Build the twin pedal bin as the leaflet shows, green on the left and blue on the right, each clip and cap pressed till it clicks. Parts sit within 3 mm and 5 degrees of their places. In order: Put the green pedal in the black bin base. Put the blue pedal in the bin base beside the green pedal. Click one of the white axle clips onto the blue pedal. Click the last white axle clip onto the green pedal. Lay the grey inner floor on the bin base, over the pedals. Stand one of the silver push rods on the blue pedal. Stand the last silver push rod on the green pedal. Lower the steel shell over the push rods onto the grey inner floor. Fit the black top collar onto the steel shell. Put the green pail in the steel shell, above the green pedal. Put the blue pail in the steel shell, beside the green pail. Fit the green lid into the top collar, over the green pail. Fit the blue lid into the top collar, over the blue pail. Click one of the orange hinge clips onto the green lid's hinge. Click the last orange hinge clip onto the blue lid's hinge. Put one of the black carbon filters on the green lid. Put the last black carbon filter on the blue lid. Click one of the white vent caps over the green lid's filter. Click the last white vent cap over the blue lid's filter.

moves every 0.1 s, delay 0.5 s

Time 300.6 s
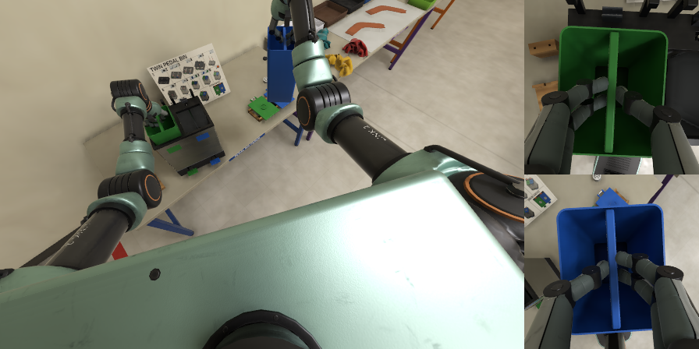C566 R519588414505591542600496496004t500491645i512512646m488512646e535577325 L389649378478591535587502549004t500511645i512489646m488490647e424599280

L500507498
L501505498
L501504498
hold
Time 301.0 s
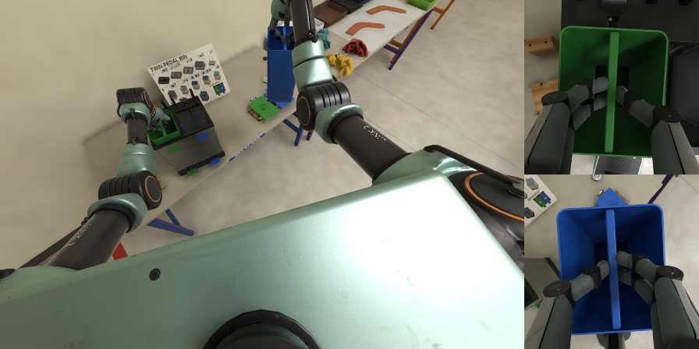C566 R519588414505591542600496496004t500491645i512512646m488512646e535577325 L389655378478591534587502549004t500511645i512489646m488490647e424600280

hold
hold
hold
hold
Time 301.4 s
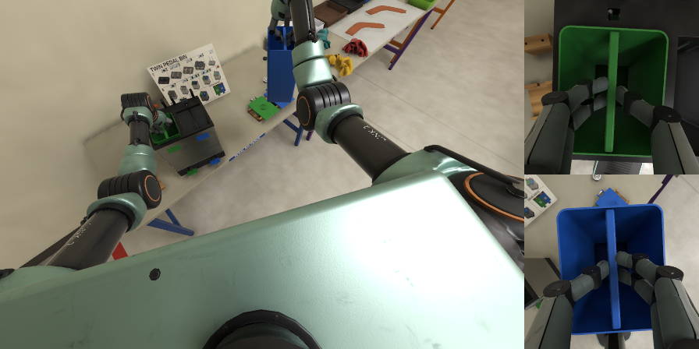C566 R519588414505591542600496496004t500491645i512512646m488512646e535577325 L389659378478591535587502549004t500511645i512489646m488490647e424599280

L500499498
L500501498
L500502498
L501502497m500520490
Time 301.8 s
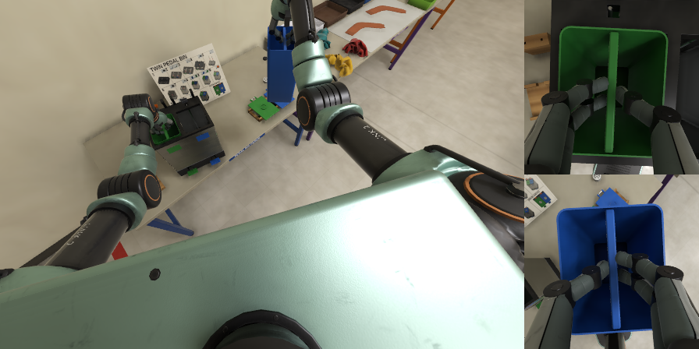C566 R519588414505591542600496496004t500491645i512512646m488512646e535577325 L389660378478591535587502549004t500511645i512489646m488490647e424599280

L501501498
L501501498
L501501498
L501501498
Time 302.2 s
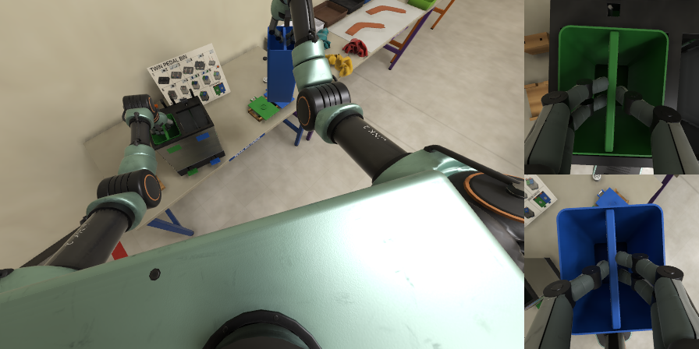C566 R519588414505591542600496496004t500491645i512512646m488512646e535577325 L389661378478591535587502549004t500511645i512489646m488490647e424599280

L501501498
L501502498
L500498498
hold
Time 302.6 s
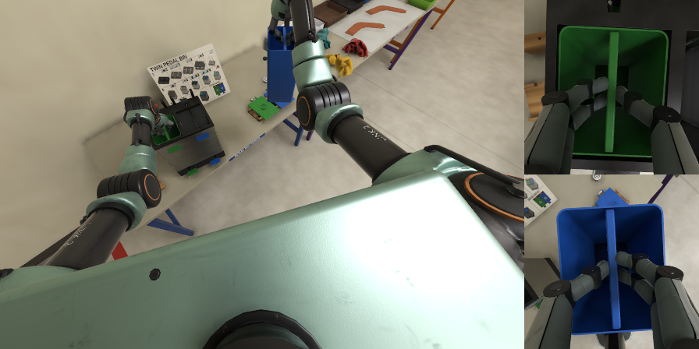C566 R519588414505591542600496496004t500491645i512512646m488512646e535577325 L389662378478591535587502549004t500511645i512489646m488490647e424599280

Rt500518491 L500498498
hold
hold
hold
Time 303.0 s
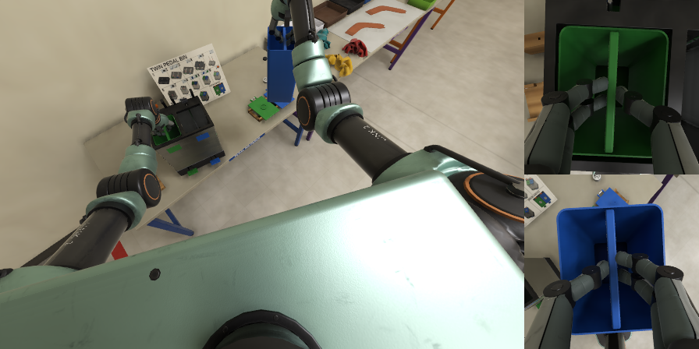C566 R519588414505591542600496496004t500491645i512512646m488512646e535577325 L389663378478591535587502549004t500511645i512489646m488490646e424599281

Lt500490496i500509496m500510496
Lt500499500i500501500m500501500
Lt500501500i500499500m500499500
Lt500502500i500497500m500497500
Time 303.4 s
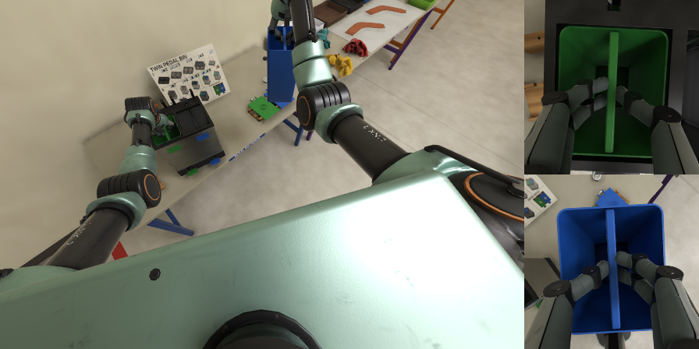C566 R519588414505591542600496496004t500491645i512512646m488512646e535577325 L389663378478591535587502549004t500511645i512490646m488490646e424599280

Lt500503499i500497499m500497499
Lt500508500i500492500m500492500
Lt500511500i500490501m500489500
Li500492501m500491500
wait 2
Li500499500
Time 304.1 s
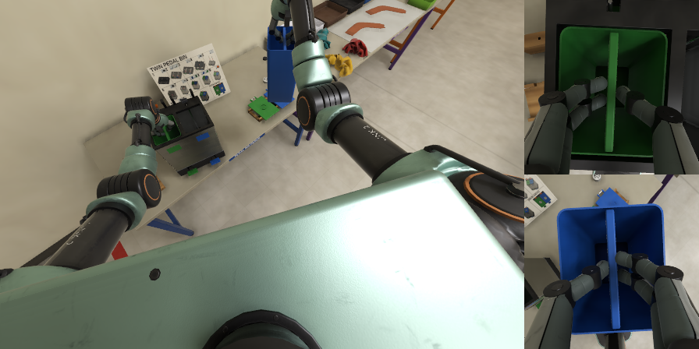C566 R519588414505591542600496496004t500491645i512512646m488512646e535577325 L389662378478591535587502549011t500515645i512486646m488486647e424599280

hold
hold
hold
L501493498
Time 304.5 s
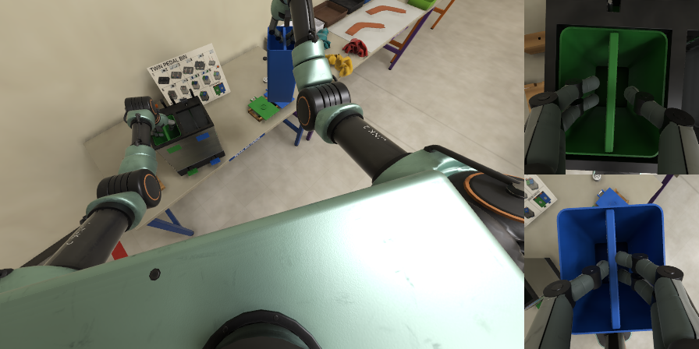C566 R519588414505591542600496496004t500491645i512512646m488512646e535577325 L389663378478591535587502549031t500525646i512477647m488476647e424599280

L501487498
L501479497
L501474496
L503470493
L505469489
L508470484
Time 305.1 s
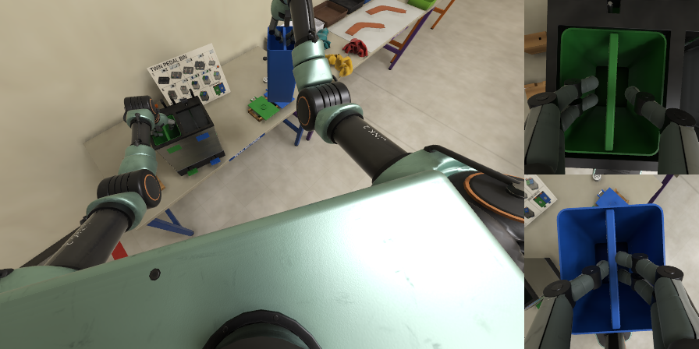C566 R519588414505591542600496496004t500491645i512512646m488512646e535577325 L389661378478591535587502549031t500525646i512477647m488476647e424599280

L509474482
L509477482
L507481485
L505487489
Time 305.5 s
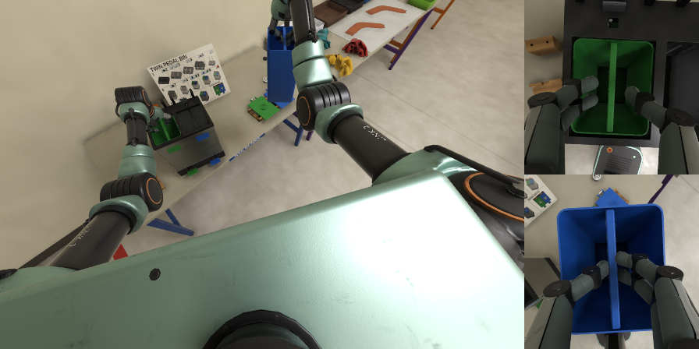C566 R519588414505591542600496496004t500491645i512512646m488512646e535577325 L390651376478591535587502549031t500525646i512477647m488476647e424601279

L504492493
L502495496
hold
hold
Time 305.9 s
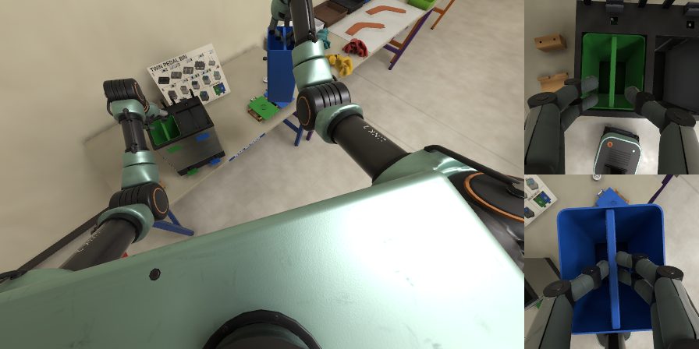C566 R519588414505591542600496496004t500491645i512512646m488512646e535577325 L393640370478591535587502549031t500525646i512477647m488476647e427607274

hold
hold
hold
L500499500
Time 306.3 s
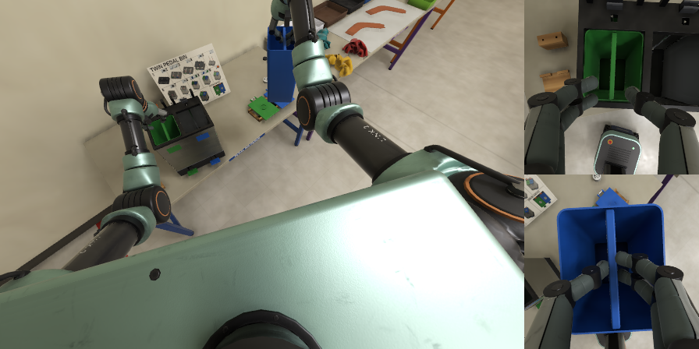C566 R519588414505591542600496496004t500491645i512512646m488512646e535577325 L394638368478591535587502549031t500525646i512477647m488476647e428608273

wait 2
L500499498
hold
B500500501
B500500508
B500500521
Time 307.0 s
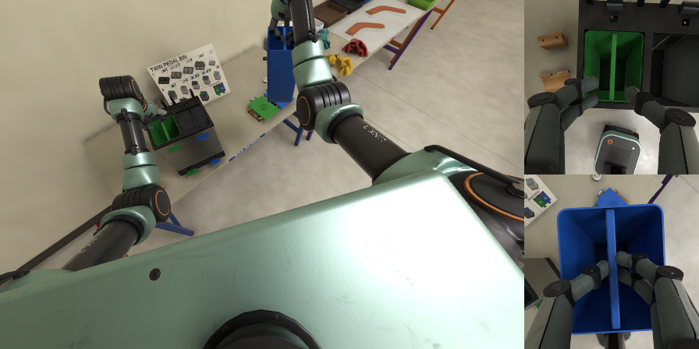C566 R519588414505591542600496496004t500491645i512512646m488512646e535577325 L394638368478591535587502549031t500525646i512477647m488476647e427607273

B500499536
B500499549
B500499560
B500499570
B500499576
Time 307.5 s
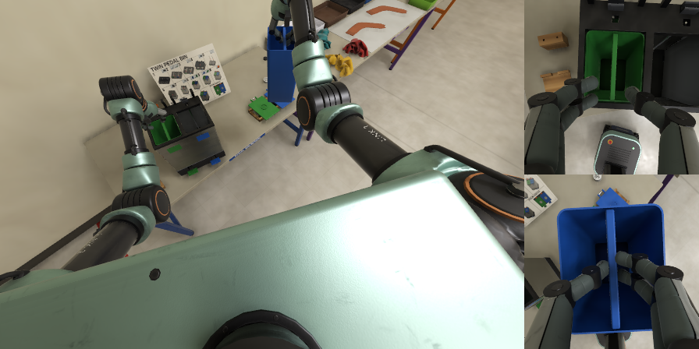C566 R519588414505591542600496496004t500490645i512512646m488512646e533577325 L394638368478591535587502549031t500525646i512477647m488476647e426607272

B500499576
B500499574
B500499570
B500499561
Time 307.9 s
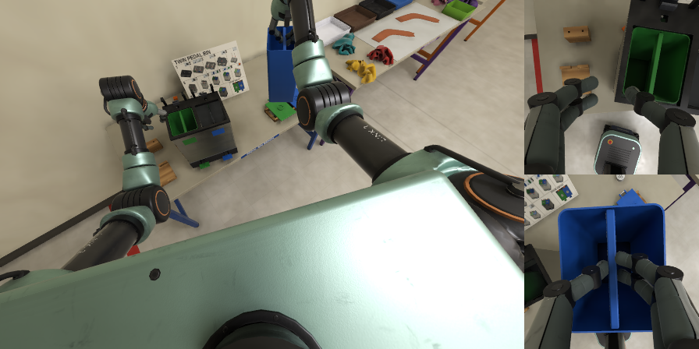C566 R519588414505591542600496496004t500490645i512511645m488512646e532577326 L394638368478591535587502549031t500525646i512477647m488476647e426607271

B500499549
B500499536
B500500521
hold
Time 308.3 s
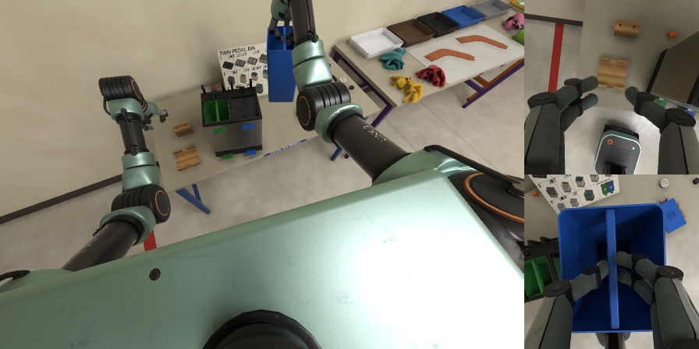C566 R519588414506591542600496496004t500490645i512511645m488511646e535577325 L394638368478591535587502549031t500525646i512477647m488476647e428607273

L502498499
hold
hold
hold
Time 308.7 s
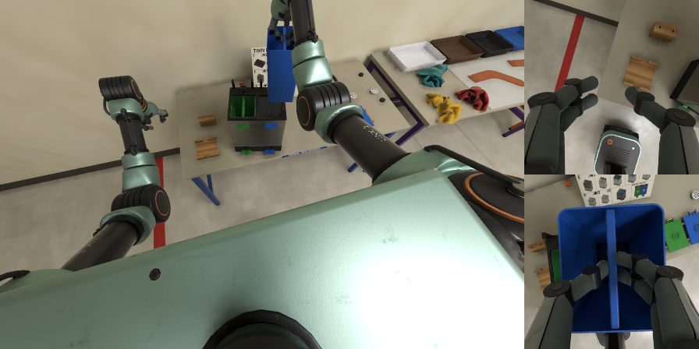C566 R519588414506591542600496496004t500490645i512511645m488511646e535577325 L394638368478591535587502549031t500525646i512477647m488476647e428607273

hold
R499500497
R499503497500499501500
R498507497
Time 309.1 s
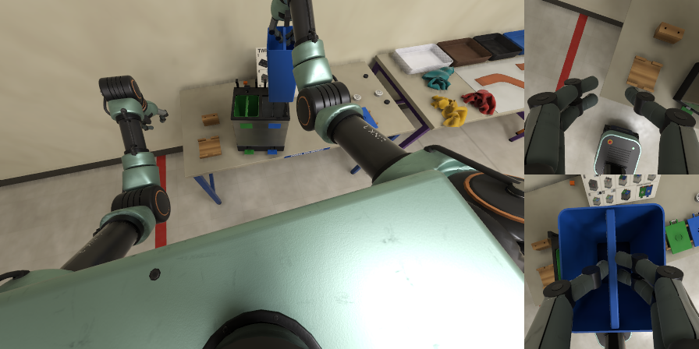C566 R519588414505591542600496496004t500490645i512511645m488511646e535577325 L394638368478591535587502549031t500525646i512477647m488476647e427607273

R498510497500499502500
R496511497500498502500
R496511497500498502500
R495512496
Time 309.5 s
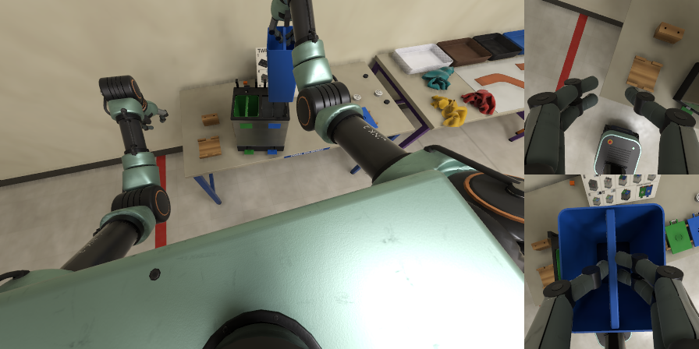C566 R519588414505591542600496496004t500490645i512511645m488511646e535578325 L394638368478591535587502549031t500525646i512477647m488476647e428607273

R496513497500499501500t500520490i500483492m500483492
R497513497500499501500
R499513498
R500511498
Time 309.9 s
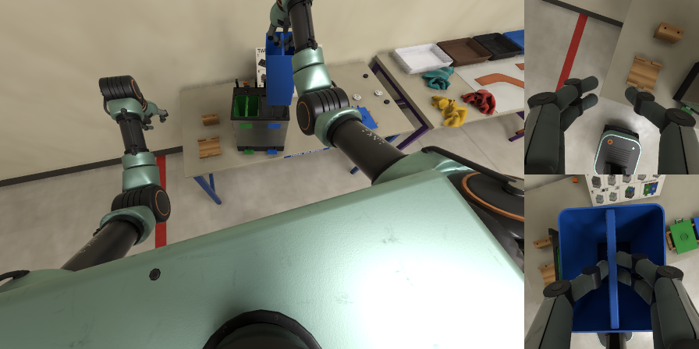C566 R517593414502591542600498499004t500490645i512511645m488511646e535581323 L394638368478591535587502549031t500525646i512477647m488476647e427607273

R500508498
R501505497
R501503497
hold
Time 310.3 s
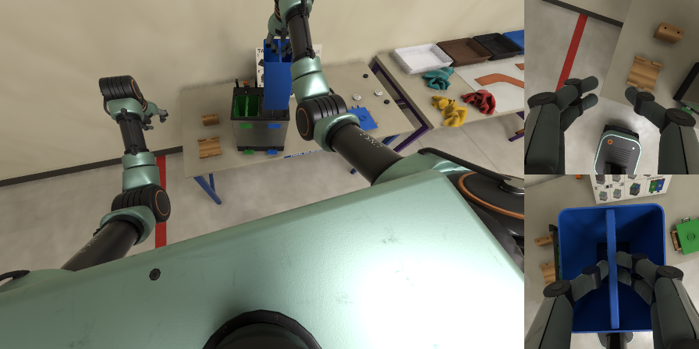C566 R516599413500591541600500500004t500490645i512511645m488512646e536584322 L394638368478591535587502549031t500525646i512477647m488476647e428607273

hold
hold
R500499498
R499500498500500501500
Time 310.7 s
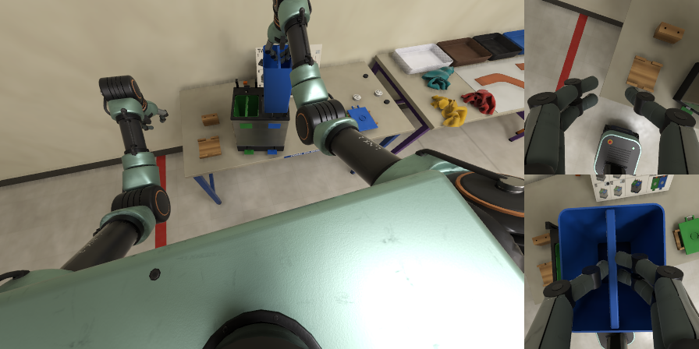C566 R515603413500591541600500500004t500490645i512511645m488511646e536586321 L394638368478591535587502549031t500525646i512477647m488476647e427607273

R499501498
R500501499499500501500
R500501498
R500500498
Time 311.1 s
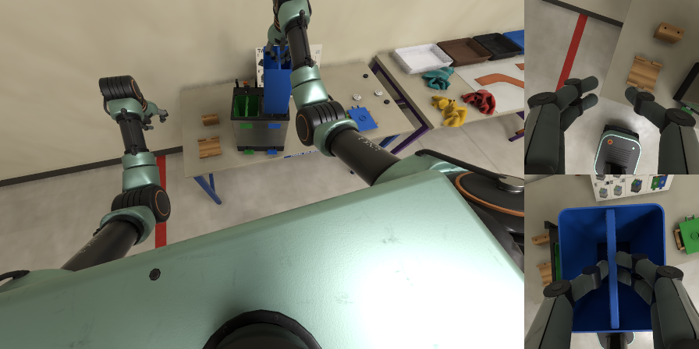C566 R516603413500591541600500500004t500490645i512511645m488511646e536586321 L394638368478591535587502549031t500525646i512477647m488476647e427607273

hold
hold
hold
hold
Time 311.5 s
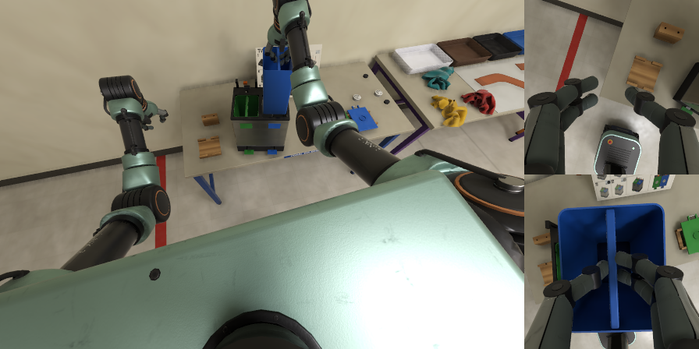C566 R515605413499591541600501500004t500490645i512511645m488512646e536586321 L394638368478591535587502549031t500525646i512477647m488476647e427607273

hold
hold
R500498498
hold
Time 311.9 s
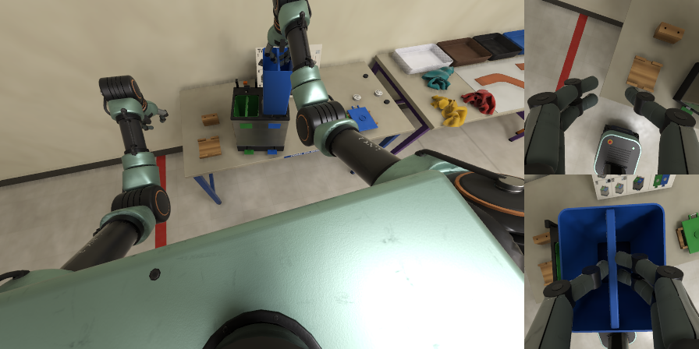C566 R515605413499591541600501500004t500490645i512511645m488511646e536587321 L394638368478591535587502549031t500525646i512477647m488476647e427607273

hold
hold
R500501498
R500505498
R500509498
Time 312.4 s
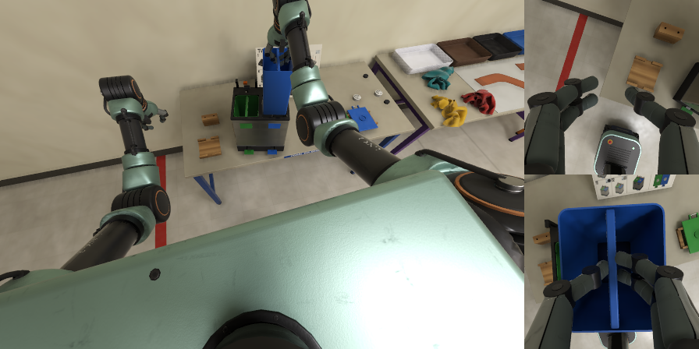C566 R515605413499591540600501500004t500490645i512511645m488511646e536587321 L394638368478591535587502549031t500525646i512477647m488476647e427607273

R501510498
R501514498
R501518499
R500524499
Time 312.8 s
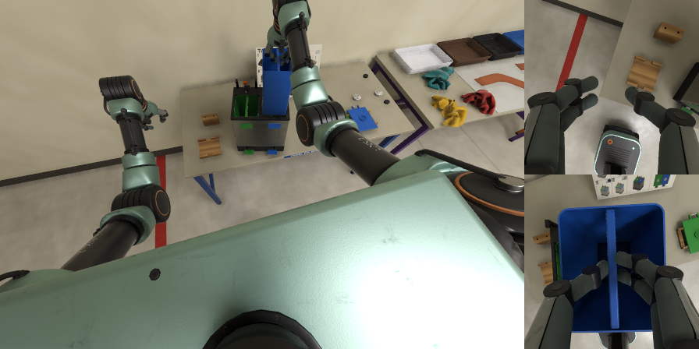C566 R515606413499591541600501500004t500490645i512511645m488511646e536587321 L394638368478591535587502549031t500525646i512477647m488476647e427607273

R500526499
R500528498
R501528498
R501527497
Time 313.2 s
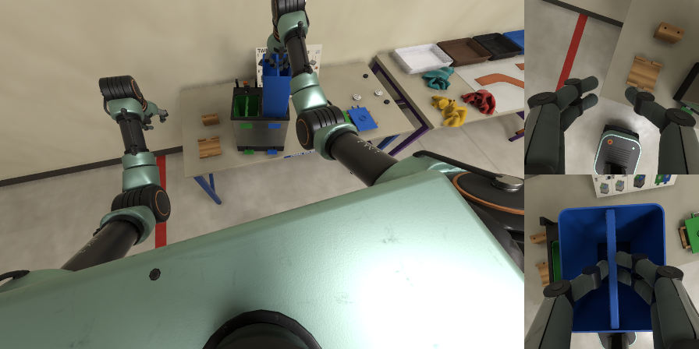C566 R515613413499591540600501500004t500490645i512511645m488512646e536590319 L394638368478591535587502549031t500525646i512477647m488476647e427607273

R501529496
R500529497
R500527498
R501525499
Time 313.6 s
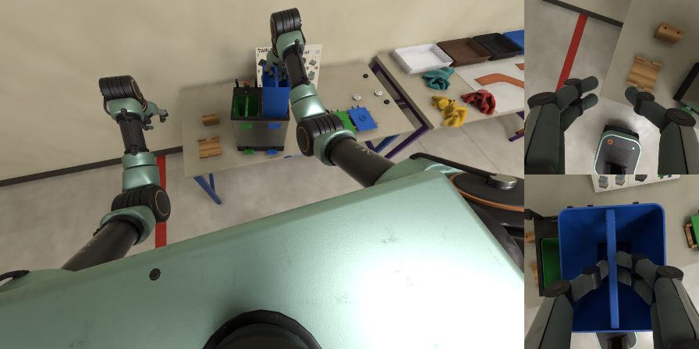C566 R515625413499591540600501500004t500490645i512511645m488511646e537594316 L394638368478591535587502549031t500525646i512477647m488476647e427607273

R501523499
R500518498
R500511498
R500505498
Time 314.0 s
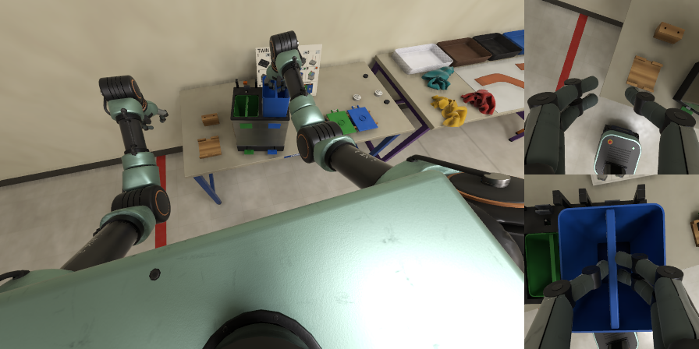C566 R515636413499591540600501500004t500490645i512511645m488511646e538597314 L394638368478591535587502549031t500525646i512477647m488476647e427607273

hold
hold
hold
hold
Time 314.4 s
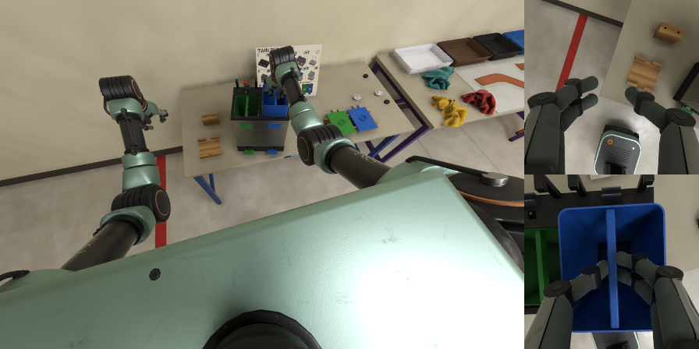C566 R515646413499591540600501500004t500490645i512511645m488511646e538599313 L394638368478591535587502549031t500525646i512477647m488476647e427607273

hold
hold
R501497499t500520489i500484493
hold
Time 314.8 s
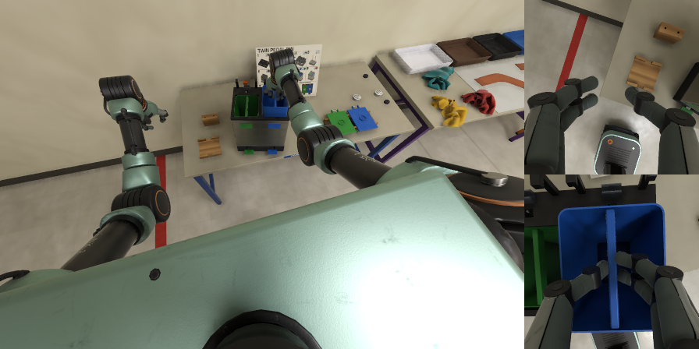C566 R515646413499591541600501500004t500490645i512511645m488511646e538599313 L394638368478591535587502549031t500525646i512477647m488476647e427607273

hold
hold
R500500498
R500503497
R499507497
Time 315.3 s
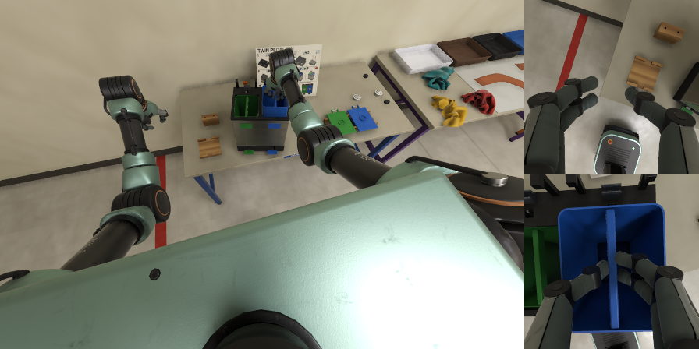C566 R515646413499591541600501500004t500490645i512512646m488511646e538598313 L394638368478591535587502549031t500525646i512477647m488476647e427607273

R499510498501500499500
R499512498
R500513498
R501514498
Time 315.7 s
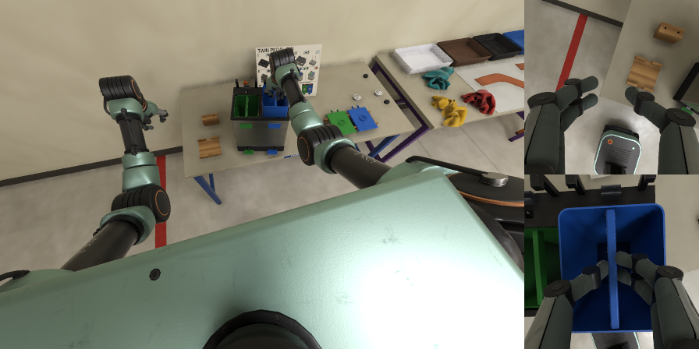C566 R515647413499591541600501500004t500490645i512512646m488512646e538599313 L394638368478591535587502549031t500525646i512477647m488476647e427607273

R501513499
R501511498
R501508498
R501505498
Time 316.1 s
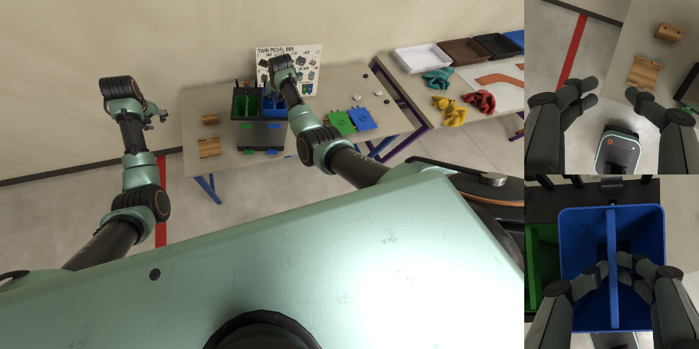C566 R514652413500591541600500500004t500490645i512512646m488512646e538599313 L394638368478591535587502549031t500525646i512477647m488476647e427607273

R501503498
R500500498
hold
hold
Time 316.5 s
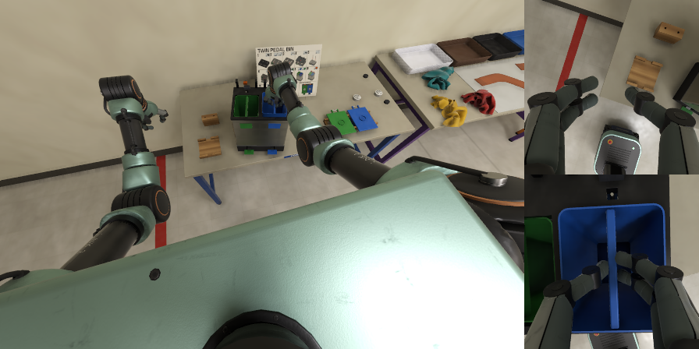C566 R515658413500591541600500500004t500490645i512512646m488512646e538599313 L394638368478591535587502549031t500525646i512477647m488476647e427607273

R500499498
R500500498
R501501498
R501501498
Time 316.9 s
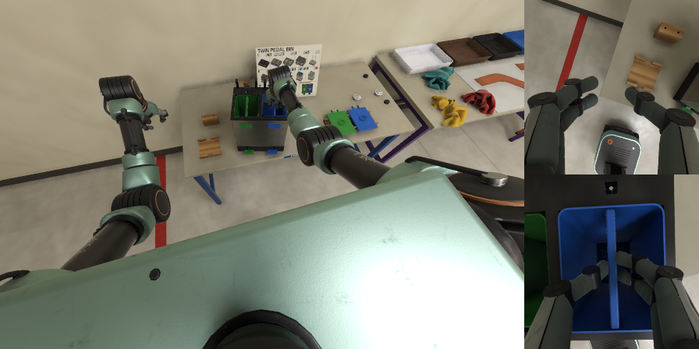C566 R515660413500591541600500500004t500490645i512512646m488512646e538599313 L394638368478591535587502549031t500525646i512477647m488476647e427607273

R500501497
R500501497
R500502497
R501502498
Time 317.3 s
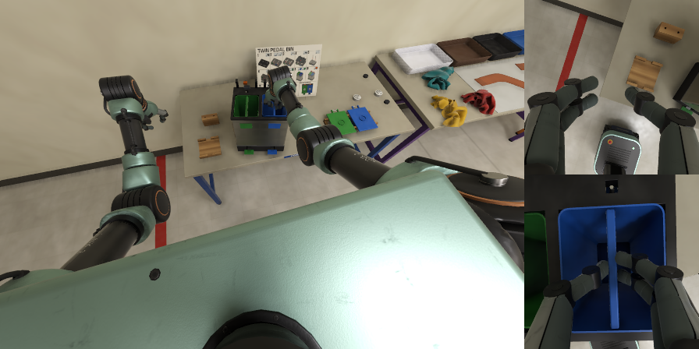C566 R515660413500591541600500500004t500490645i512512646m488512646e538599313 L394638368478591535587502549031t500525646i512477647m488476647e427607273

R501502499
R501503499
R501498498
hold
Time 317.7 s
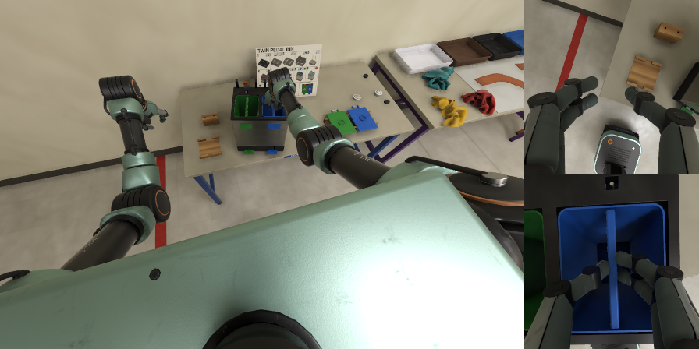C566 R514661413500591541600500500004t500490645i512512646m488512646e538599313 L394638368478591535587502549031t500525646i512477647m488476647e427607273

hold
hold
hold
hold
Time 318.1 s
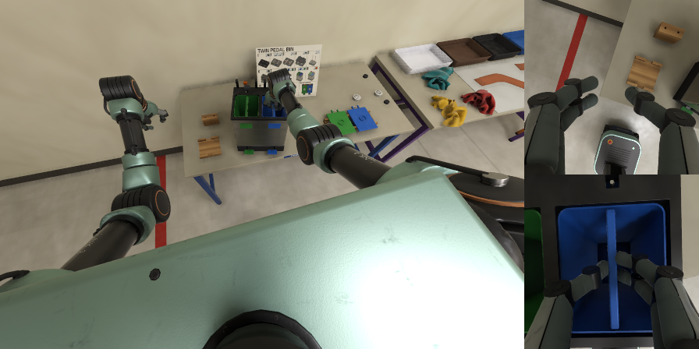C566 R514662414500591542600500500004t500491645i512512646m488512646e538598314 L394638369478591535587502549031t500525646i512477647m488476647e427607274

Rt500514493i500489495m500489495
Rt500503499i500497499m500497499
Rt500499500i500501500m500501500
Rt500498500i500502500m500502500
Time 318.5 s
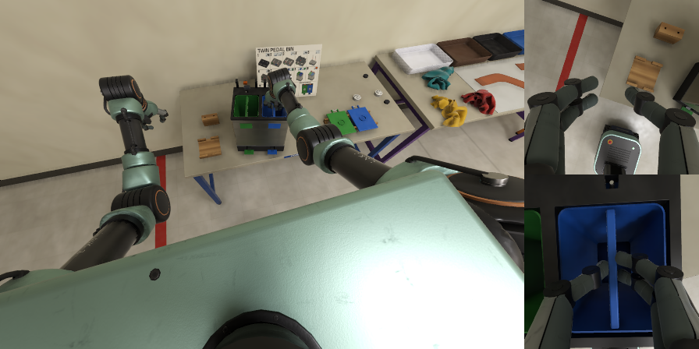C566 R515662413500591541600500500004t500490645i512512646m488512646e538598313 L394638368478591535587502549031t500525646i512477647m488476647e427607273

Rt500497500i500503500m500503500
Rt500493500i500505500m500505500
Rt500487499i500511500m500511500
Rt500490500i500508501m500508501
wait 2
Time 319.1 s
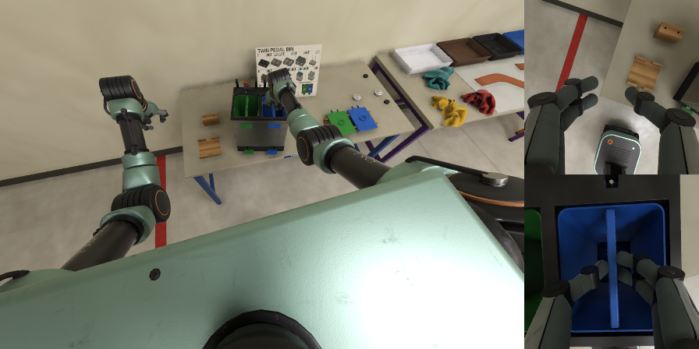C566 R515662413500591541600500500008t500488646i512514646m488514646e538598313 L394638368478591535587502549031t500525646i512477647m488476647e427607274

Rt500499500m500501500
hold
hold
hold
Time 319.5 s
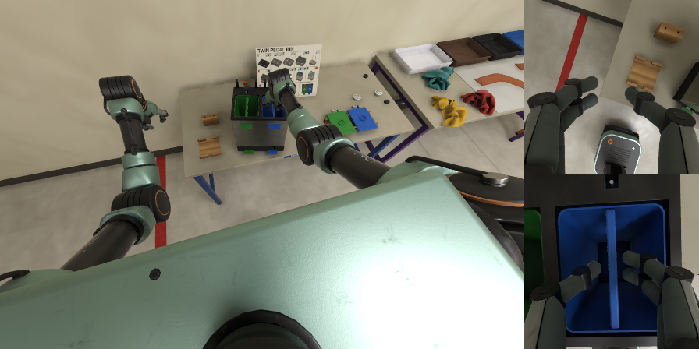C566 R515662413500591541600500500029t500476645i512523646m488523647e538598313 L394638368478591535587502549031t500525646i512477647m488476647e427607274

R501491498 L501499498499503501500
R501481498500499500500 L501499498499506501500
R501471498500496499500 L501498498498510502500
R501466497500493497500 L500499497496514503500
R500473495499488496500 L500499497496516504500
R500481494498484494500 L501499497496518504500
R501489494498482494500 L501499497496518504500
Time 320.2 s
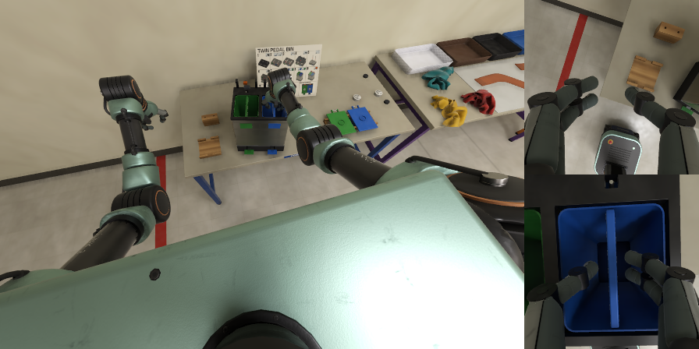C566 R515661413500591541600500500031t500475645i512523647m488524647e538599313 L394638368478591534588503548031t500525646i512477647m488476647e427607273

R502491495498482494500 L501499498495517503500
R502493494498481494500 L501500497495517503500
R501493494498481493500 L501499497496518504500
R500494494498481494500 L500499497496518504500
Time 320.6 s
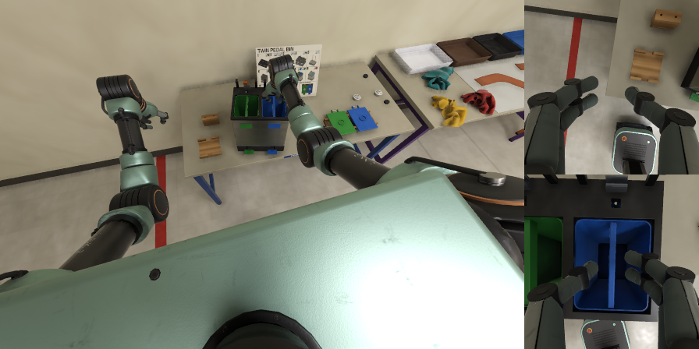C566 R515649412498591540599496513031t500475645i512523647m488524647e538600313 L394638368481592534596509528031t500525646i512477647m488476647e426607274

R500494495498481494500 L501499497495517504500
R501495495498481494500 L501499497495517504500
R501495494498482493500 L502499498496517504500
R501495495498482494500 L501499498496517503500
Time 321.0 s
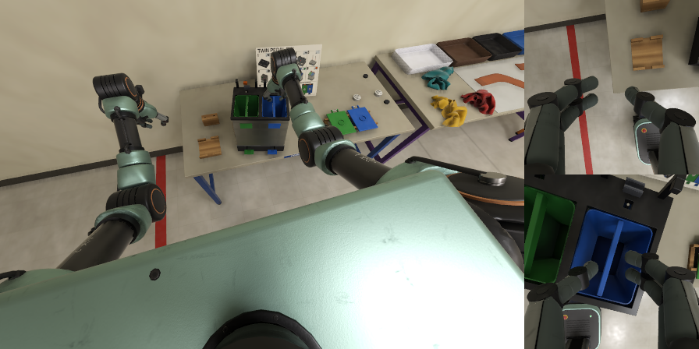C566 R515645410496593537591488539031t500475645i512523647m488524647e539600313 L395638367485594532599515503031t500525646i512477647m488476647e425606274

R500495495498481494500 L501500497496518503500
R501496495498481494500 L501500497496518504500
R501496494498481494500 L501500497496518504500
R502496494498482494500 L502499497496517503500
